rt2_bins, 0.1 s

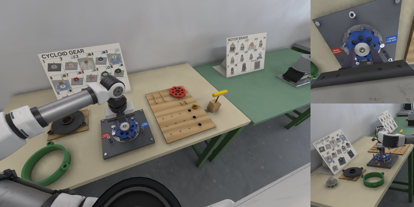R 611 -6 48, 0 0 -100, 0 -100 0, 44. Base. Camera 246 -27 535, 66 -24 -72, -34 -94 0

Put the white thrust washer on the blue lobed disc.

0 128 128 127 128 128 128 177 128 128 128
